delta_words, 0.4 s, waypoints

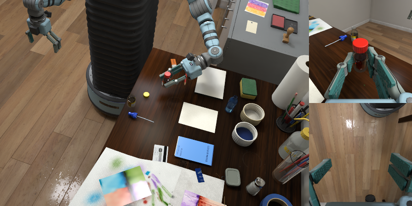R -407 934 1000, 0 100 0, 95 0 -31, 120. L 146 891 802, -85 39 -35, -38 0 92, 31. Camera 1712, 8 79 60, 99 -11 0

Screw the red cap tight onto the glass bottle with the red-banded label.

R near 4 ccw 3 L left 6 tipaway 0 close 31
